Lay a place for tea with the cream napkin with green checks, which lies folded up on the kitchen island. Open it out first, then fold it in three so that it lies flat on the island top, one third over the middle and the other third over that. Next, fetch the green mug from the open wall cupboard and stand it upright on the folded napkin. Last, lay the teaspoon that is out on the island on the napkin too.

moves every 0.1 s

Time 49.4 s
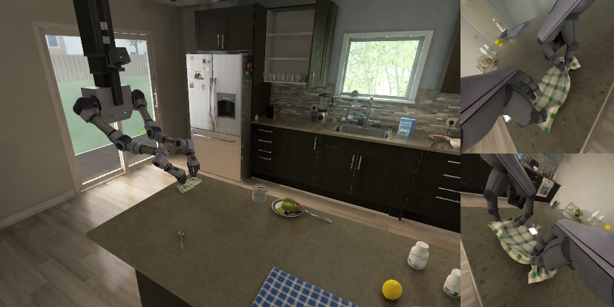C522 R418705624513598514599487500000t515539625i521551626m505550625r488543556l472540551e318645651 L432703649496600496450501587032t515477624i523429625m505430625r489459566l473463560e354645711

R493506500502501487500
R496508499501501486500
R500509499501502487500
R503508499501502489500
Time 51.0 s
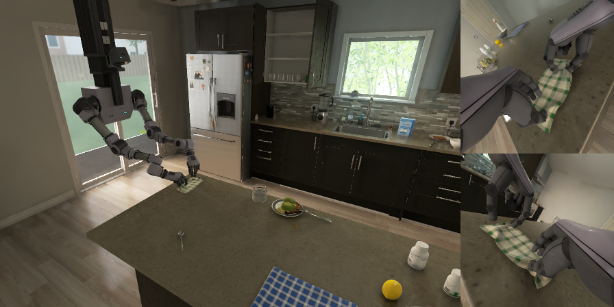C522 R420709623542590515591459496019t515530624i522565626m505564625r489540565l473538559e310652650 L432703649496600496450501587032t515477624i523429625m505430625r489459566l473463560e354645711

Ri500499500m500499500
Rt500501500
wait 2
R501500500500500497500
R502500500500501494500
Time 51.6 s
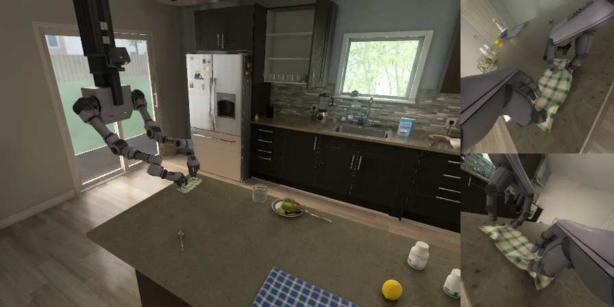C522 R421709623544588515590456496018t515530624i522563625m505563625r489540566l473538559e310652650 L432703649496600496450501587032t515477624i523429625m505430625r489459566l473463560e354645711

R502500500500501493500
R502498500500501492500
R502497500501501493500
R501497500501501494500
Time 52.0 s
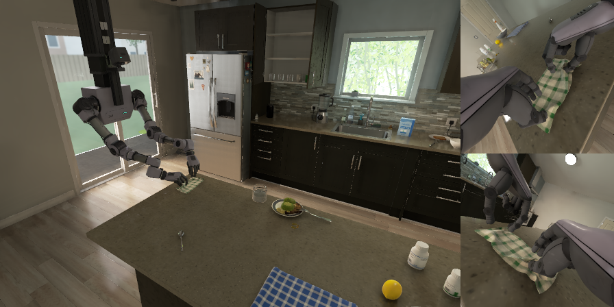C522 R422708623553583515585447494018t515530624i522563625m505563625r489540566l473538559e308653649 L431703649496600496450501587032t515477624i523429625m505430625r489459566l473463560e354645711

R501498500500501496500
R500499500
hold
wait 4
R500501501
